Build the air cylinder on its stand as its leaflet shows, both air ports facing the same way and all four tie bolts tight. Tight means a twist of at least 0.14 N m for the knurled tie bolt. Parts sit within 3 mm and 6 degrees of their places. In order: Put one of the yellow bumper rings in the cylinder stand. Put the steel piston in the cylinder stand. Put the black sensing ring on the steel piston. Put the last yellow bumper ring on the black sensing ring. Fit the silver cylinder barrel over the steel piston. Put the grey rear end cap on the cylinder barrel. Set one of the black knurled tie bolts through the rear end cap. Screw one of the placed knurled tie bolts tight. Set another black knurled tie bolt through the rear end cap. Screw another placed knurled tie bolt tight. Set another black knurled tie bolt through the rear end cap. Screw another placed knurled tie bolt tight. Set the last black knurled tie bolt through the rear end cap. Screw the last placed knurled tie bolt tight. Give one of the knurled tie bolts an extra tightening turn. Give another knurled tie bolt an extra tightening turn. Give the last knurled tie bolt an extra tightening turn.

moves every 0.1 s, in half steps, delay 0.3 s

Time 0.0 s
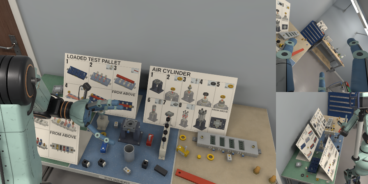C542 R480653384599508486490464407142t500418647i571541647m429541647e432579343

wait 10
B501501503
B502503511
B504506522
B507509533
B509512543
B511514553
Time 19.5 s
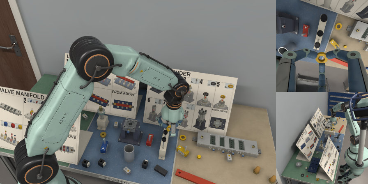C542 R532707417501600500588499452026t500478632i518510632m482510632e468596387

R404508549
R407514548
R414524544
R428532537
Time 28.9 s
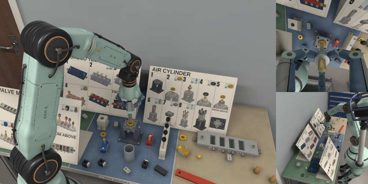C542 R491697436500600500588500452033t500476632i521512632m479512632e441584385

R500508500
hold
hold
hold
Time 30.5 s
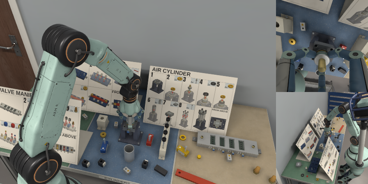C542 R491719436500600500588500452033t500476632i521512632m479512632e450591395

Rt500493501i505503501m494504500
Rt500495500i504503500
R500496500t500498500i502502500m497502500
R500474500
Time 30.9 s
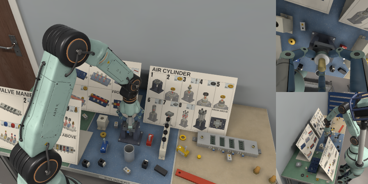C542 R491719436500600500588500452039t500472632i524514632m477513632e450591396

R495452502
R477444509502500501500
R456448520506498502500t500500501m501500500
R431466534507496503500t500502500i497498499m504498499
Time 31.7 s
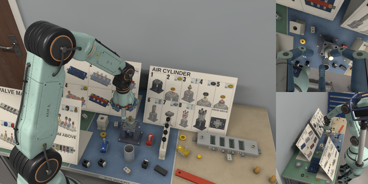C542 R482706440499600503589502454047t500468633i527516632m473516632e440585389

R401508546510496506500
R401510546511496504500m499501500
R403510546509496504500t500500501
R403512546509496505500
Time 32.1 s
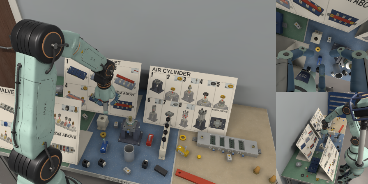C542 R460707450496600509590507458045t500469632i526515632m474515633e434584389

R403514546510494506500
R403514546511494504500
R401516546511496504500
R401516546511496504500
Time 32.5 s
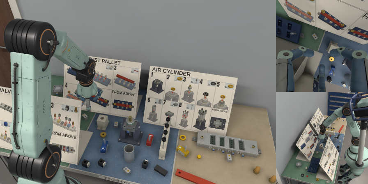C542 R438709460493599515591512461046t500469633i527515633m473516633e428584392

R403516546511496504500
R403518546511496504500
R402520548509494504500
R402520548509494504500
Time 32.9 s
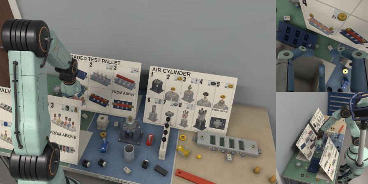C542 R416712470490597522592517465046t500469633i527515633m473516633e423586398

R403520546511496504500
R403522546511496504500
R403524546511496504500
R403526546511496504500
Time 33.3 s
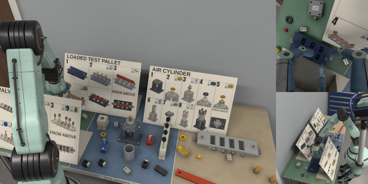C542 R395716480488595528593521470046t500469633i527515633m473516633e415591406

R403528546512496502500
R408532544512496502500
R414534540509496504500
R435536531507496503500
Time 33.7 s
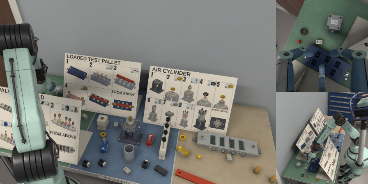C542 R373721490484592535593526475046t500469633i527515633m473516633e405598414

R458532520507496503500
R481520510
R494506504502500501500
hold
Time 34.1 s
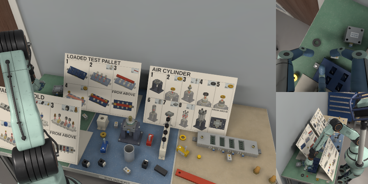C542 R355728498482590540594528479046t500469633i527515633m473516633e395608421

hold
R495506509493500495500
R490514515482500491500
R483522521474500490500
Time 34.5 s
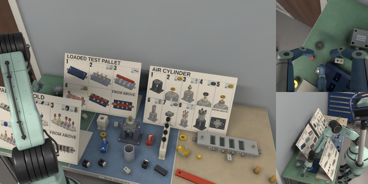C542 R352730499481589541594529480046t500469633i527515633m473516633e394610422

R480526524470500489500
R479528522467500485500
R481530521467500485500
R487532517471500487500
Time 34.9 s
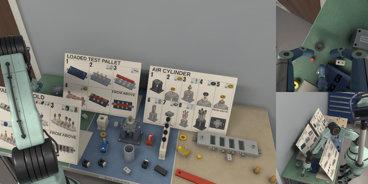C542 R350733502486594531595522477046t500469633i527515633m473516633e391616426

R492532510475500488500
R496530505485500494500
R499528502494500498500
R502518501
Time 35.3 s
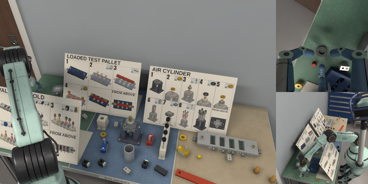C542 R347740505497600507596505474046t500469633i527515633m473516633e385634434

hold
R500500500
hold
R500500500
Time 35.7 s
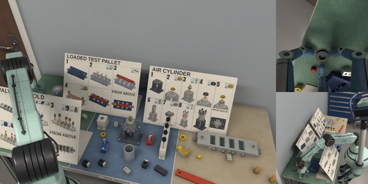C542 R346745506500600500597500474046t500469633i527515633m473516633e383644437

R500504500
R500506500
R499506502
Rt500504500i495498500m504497500
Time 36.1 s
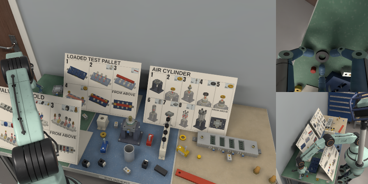C542 R346745506500600500597500474046t500469633i527515633m473516633e383643437

hold
Rt500504500m504497500
R500502500t500505500i496497500m505498500
Rt500505500i496497500m505498500
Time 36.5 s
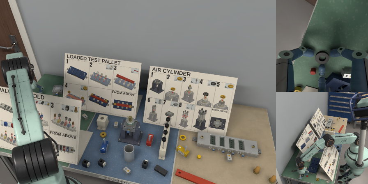C542 R346746506500600500597500474045t500470633i526515633m474515633e383644437

Ri496497500m505498500
Rt500499500i499500500m501500500
Rt500500499i496498498m504498498
Rt500503497i493497496m506497496
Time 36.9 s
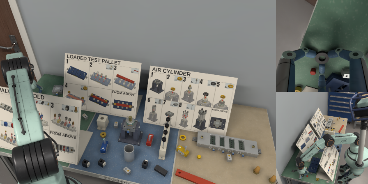C542 R346746506500600500597500474033t500476633i521512633m479512633e383644437

Rm507496496
R500502500
Ri494497497m506497497
hold
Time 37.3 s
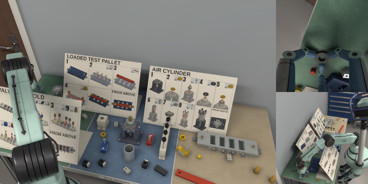C542 R346747506500600500597500474031t500476632i520511632m479512632e383644437

hold
R503472497
R511440494
R532424484
R555424474
R572430463
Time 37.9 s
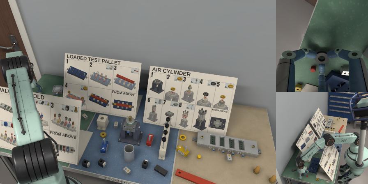C542 R347743506500600501597500474031t500476632i520511632m480511632e383642437

R580442458
R587450456
R590456455
R593462454
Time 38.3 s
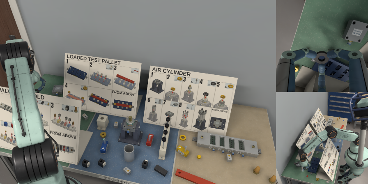C542 R360727499500600501597501474031t500476632i520511632m480511632e391624431

R593466454
R593470452
R595474453
R595476453
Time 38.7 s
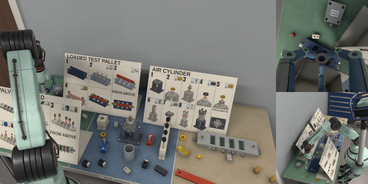C542 R382717489500600501597501474031t500476632i520511632m480511632e405604420

R595476453
R596478451
R596480451
R595482453
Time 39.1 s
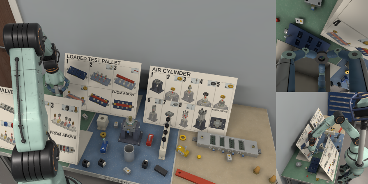C542 R400712480500600501597501474031t500476632i520511632m480511632e413597413

R595484453498500499500
R595484453
R598486452
R598488452
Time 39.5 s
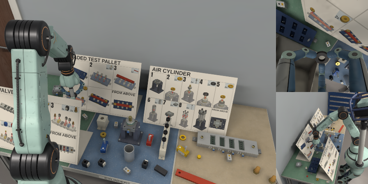C542 R422708469500600501597501474031t500476632i520511632m480511632e422590403

R595488453
R595488453
R598490452
R598492452
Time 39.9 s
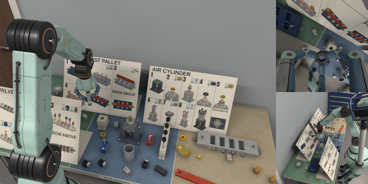C542 R443705459499600501597501474031t500476632i520511632m480511632e428585395

R597494454
R597496454
R597498454
R592500456
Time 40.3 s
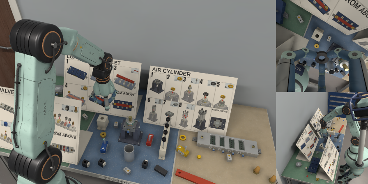C542 R465703448499600501597501474031t500476632i520511632m480511632e433584390

R582506459498500499500
R555516474
R528522489
R508516497
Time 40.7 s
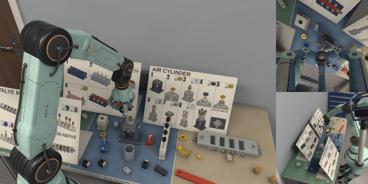C542 R485702438500600501597501474031t500476632i520511632m480511632e440584388

hold
hold
hold
R501510503
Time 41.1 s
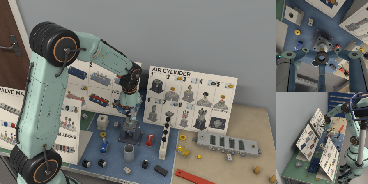C542 R491706436500600500597500474031t500476632i520511632m480511632e444586389

R501518503
R501520503
R499518502
R500518500
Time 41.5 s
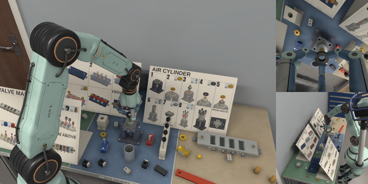C542 R491707436500600500597500474031t500476632i520511632m480511632e445587390

R500520500
R500524500
R500522500t500502500i495498498m504497498
R500512500t500501500i498499499m502499499
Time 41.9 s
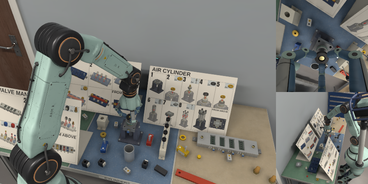C542 R491711436500600500597500474031t500476632i520511632m480511632e446588392

Rt500499500i501501500m499501500
Rt500497499i503502500m497502500
Rt500495500i504502500m496503500
Rt500496500
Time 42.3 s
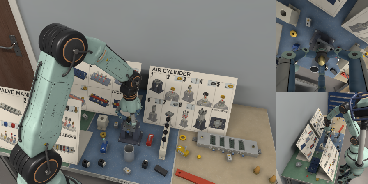C542 R491715436500600500597500474032t500475632i521511632m479511632e448590394

Ri503502500
R500496500
R500476500m499501500
R502454501
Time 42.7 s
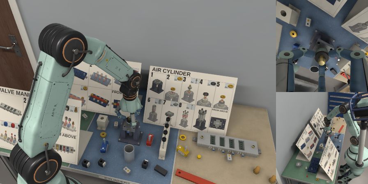C542 R491715436500600500597500474041t500471632i524513632m475514632e448590394

R515436499500504500500
R535432498500508500500i499500500m501500500
R562446496500510500500m501500500
R585466496500512500500
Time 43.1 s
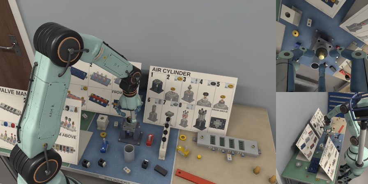C542 R492708436500600500596500474043t500470632i526515632m474515632e446588391

R598482497500512500500
R600496497500512500500
R600506496500514500500
R598516495498514499500
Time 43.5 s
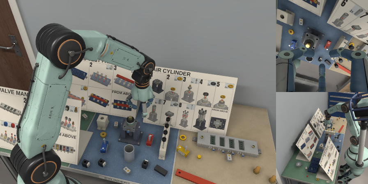C542 R507697436500600500594500466042t500470632i525515632m475515632e448587389

R598526497499512497500
R593534497501512498500
R589544496501512498500
R583554495501512498500
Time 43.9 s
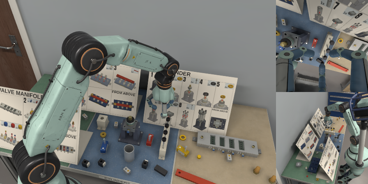C542 R529699435499600500590501456042t500470632i525514632m475515632e462596393

R574568498501512498500
R561576498501512498500
R541576499501512498500
R523570500501510498500
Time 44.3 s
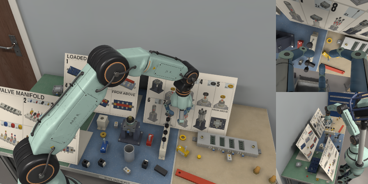C542 R548710434499600500586501448042t500470632i525514632m475515632e477609396

R510552502499506497500
R504532501501504498500
R500516500501502498500
hold
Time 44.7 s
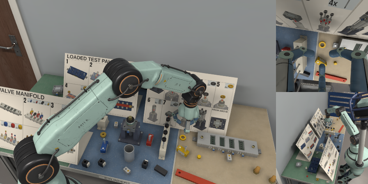C542 R556725434499600500581501441042t500470632i525514632m475515632e487622398

hold
hold
R498504499500510500500
R498510499500520500500
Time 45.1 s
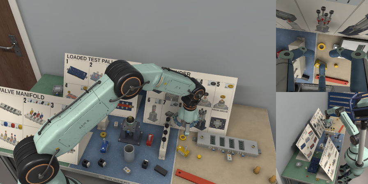C542 R556728434500600500580500440042t500470632i525514632m475515632e488624399

R496514499500528500500
R496518499500534500500
R497518497500538500500
R497520497500538500500
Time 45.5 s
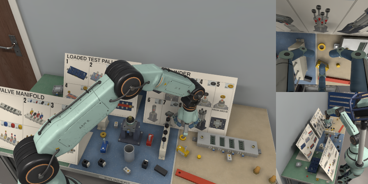C542 R556730434500600500572500430042t500470632i525514632m475515632e488625399

R496520499500536500500
R496520499500536500500
R496518499500536500500
R498518499500536500500
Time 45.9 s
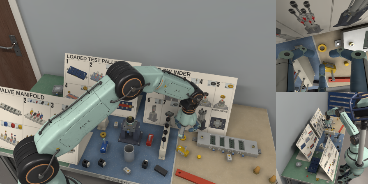C542 R555734433500600500552500415042t500470632i525514632m475515632e489626399

R498518499498536499500
R498518499498536499500
R500518500501532498500
R500520500501526498500
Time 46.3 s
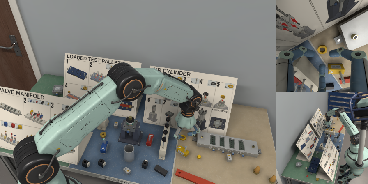C542 R554738433500600500526500404042t500470632i525514632m475515632e490628400

R498524499500516500500
R500528500
R502518501
R500506500
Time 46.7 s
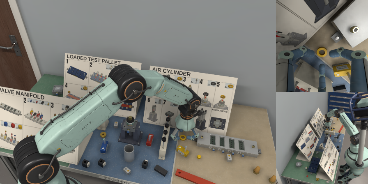C542 R554743433500600500503500400042t500470632i525514632m475515632e491631400

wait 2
R500502500
R498504499
R498506499
hold
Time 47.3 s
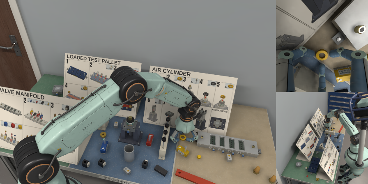C542 R554746433500600500503500400042t500470632i525514632m475515632e491632401

Rt500506500i496498500m504497500
hold
Ri496498500
Rt500503500i496498500m504498500
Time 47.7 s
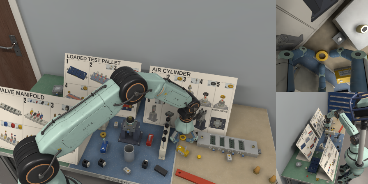C542 R554747433500600500503500400042t500470632i525514632m475515632e491632401

Rt500498500i501500500m504498500
Rm504498500
R500502500m504498500
Rm504498500
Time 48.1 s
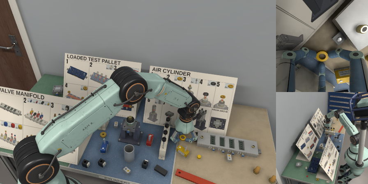C542 R554746433500600500503500400032t500476632i521513633m480512632e491632401

R500502500m504498500
Rm504497500
Rm504497500
Rm504497500
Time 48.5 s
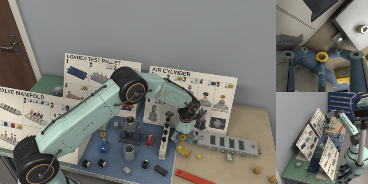C542 R554747433500600500503500400031t500474632i522513632m484510632e492633401

Rm504498500
R500502500m504498500
Rm504498500
Rm504498500
